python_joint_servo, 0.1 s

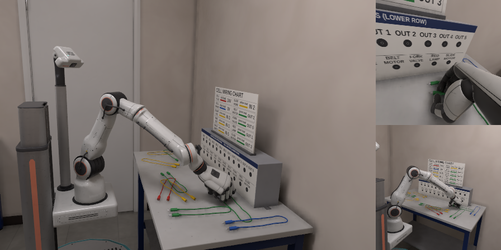R joints 43 19 104 43 32 -42, 626 -342 -2, 28 32 -91, 76 -65 0, 0, tips 25 50 154, 26 81 156, 9 61 105, -14 57 94, -30 55 85. Torso joints 283. Base. Camera 25 -1375 573, 37 91 -20, 93 -37 4
arm.servo_j([0.744, 0.333, 1.810, 0.749, 0.555, -0.725])
arm.gripper.move(0.000)
arm.move_thumb(0.025, 0.050, 0.154)
arm.move_index(0.026, 0.081, 0.156)
arm.move_middle(0.009, 0.061, 0.105)
arm.move_ring(-0.014, 0.057, 0.094)
arm.move_little(-0.030, 0.055, 0.085)
torso.move(0.283)
base.move(0.000, 0.000, 0.000)

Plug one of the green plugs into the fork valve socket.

arm.servo_j([0.745, 0.336, 1.813, 0.758, 0.552, -0.733])
arm.move_thumb(0.026, 0.059, 0.150)
arm.move_index(0.028, 0.072, 0.151)
arm.move_middle(0.009, 0.062, 0.102)
arm.move_ring(-0.014, 0.057, 0.091)
arm.move_little(-0.030, 0.055, 0.082)
